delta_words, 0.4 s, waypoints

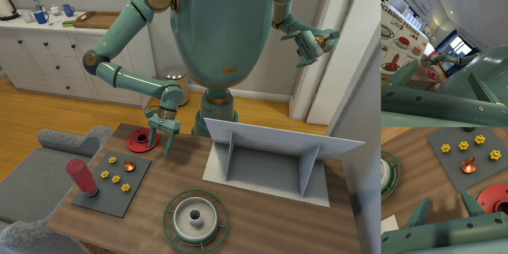R -154 633 560, -30 82 -48, -85 0 53, 68. L 363 409 825, -86 -8 -51, -38 -57 73, 110. Base. Camera 715, -4 69 72, 100 6 0

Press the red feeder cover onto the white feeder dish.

R left 75 down 10 away 107 tipnear 5 cw 29 tipleft 4 B500500500
